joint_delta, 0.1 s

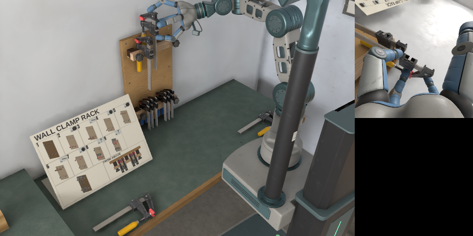R joints 55 -56 15 84 -62 9 12, 612 169 543, 41 88 -23, 40 5 91, 83, tips 0 -50 157, 123 0 139, 0 52 157, -28 0 160. Torso joints 551. Base. Camera -533 855 1119, 65 -45 -61, -57 -82 0

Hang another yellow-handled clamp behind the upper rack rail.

R505495501511502493488485t500522495i499500500m501463488r505500499 B500500500
